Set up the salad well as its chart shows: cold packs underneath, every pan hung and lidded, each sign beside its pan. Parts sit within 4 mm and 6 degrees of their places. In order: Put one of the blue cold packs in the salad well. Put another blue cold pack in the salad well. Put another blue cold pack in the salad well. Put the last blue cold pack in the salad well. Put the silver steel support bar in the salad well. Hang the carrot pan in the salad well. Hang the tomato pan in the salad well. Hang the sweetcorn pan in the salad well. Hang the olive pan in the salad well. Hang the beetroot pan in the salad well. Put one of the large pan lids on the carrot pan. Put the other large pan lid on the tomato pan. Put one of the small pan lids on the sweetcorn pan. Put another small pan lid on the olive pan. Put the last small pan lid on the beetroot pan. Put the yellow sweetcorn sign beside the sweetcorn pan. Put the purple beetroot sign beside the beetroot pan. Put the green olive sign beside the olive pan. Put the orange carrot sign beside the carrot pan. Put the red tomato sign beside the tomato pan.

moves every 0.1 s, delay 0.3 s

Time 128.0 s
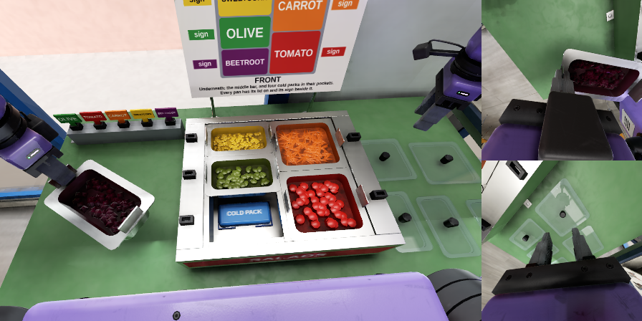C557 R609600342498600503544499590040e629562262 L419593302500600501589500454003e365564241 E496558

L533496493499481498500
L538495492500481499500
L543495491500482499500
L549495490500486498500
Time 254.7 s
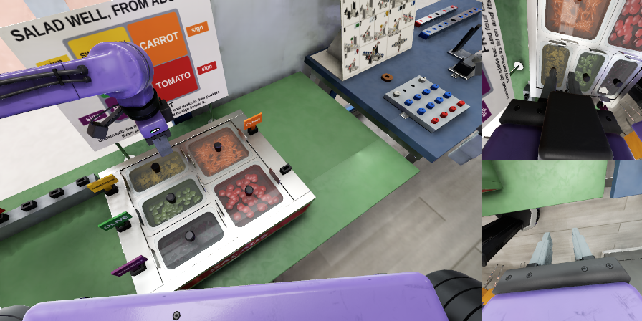C557 R615595313499600504583498555040e632576241 L449610328501600501553500415023e381549277 E496558

L442501468
L442501467
L441501468
L440502469
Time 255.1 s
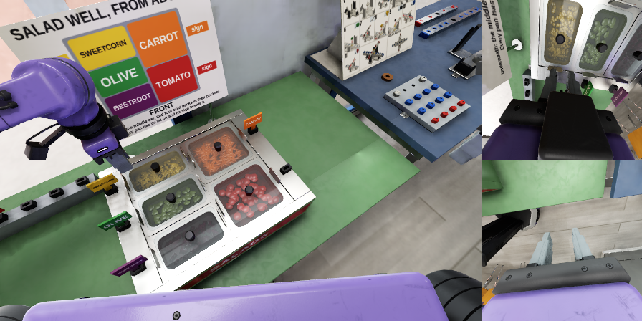C557 R615595313499600504583498555040e632576241 L431609318501600501553500415023e371555262 E496558

L439502473e498538445
L438503476
L436505479
L435507482
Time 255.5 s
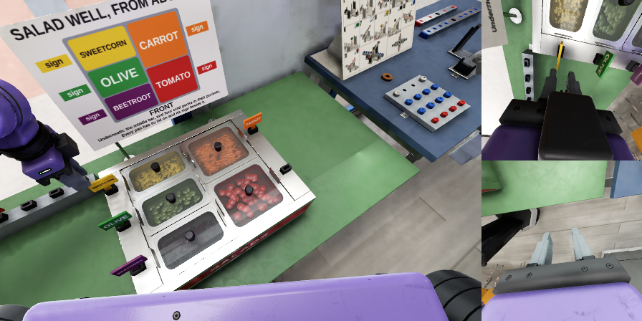C557 R615595313499600504583498555040e632576241 L411609308501600501553500415023e364568240 E496558

L435507486
L435506490
L434506493
L433507495
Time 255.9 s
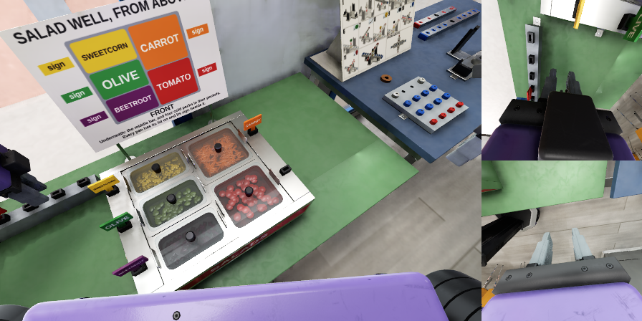C557 R615596313499600504583498555040e632576241 L389612301501600500553500415023e366582224 E496558

L433508496
L432509497
L433513497
L438518498
